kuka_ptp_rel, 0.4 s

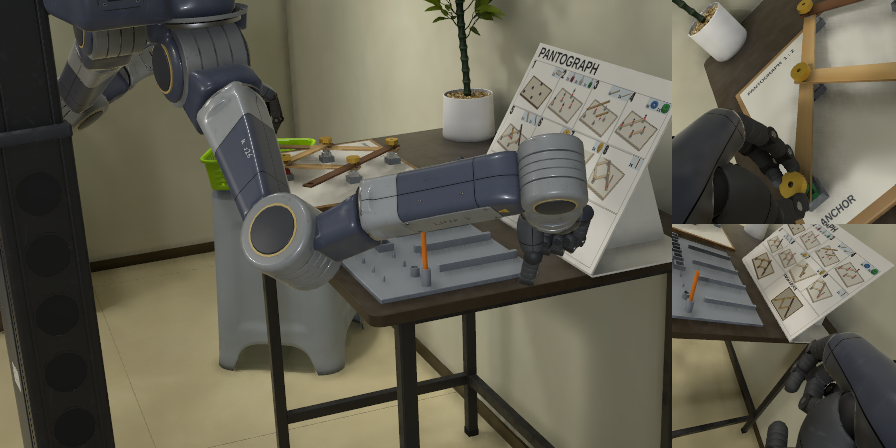R joints 87 59 -44 58 93 -109 -73, 359 -521 134, 6 30 -95, 70 67 26, 16, tips 18 25 107, 17 68 108, 6 43 74, -10 40 66, -22 39 60. L joints 90 58 -67 75 77 -73 -43, 439 523 66, 0 -1 -100, -96 28 0, 15, tips 19 -31 124, 24 -63 125, 5 -59 124, -10 -42 56, -22 -42 51. Torso joints 503. Base. Camera -366 -1539 629, 40 86 -33, 90 -44 -6

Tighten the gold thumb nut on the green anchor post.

R: GRIP(16.2)
L: PTP_REL {A1 -1.35, A2 0.90, A3 0.67, A4 -2.56, A5 2.50, A6 -1.97, A7 -5.60}
L: GRIP(0.2)
L: SET_thumb({thumb_x -1.3, thumb_y 0.2, thumb_z 0.1})
L: SET_middle({middle_x 0.4, middle_y -0.7, middle_z 1.2})
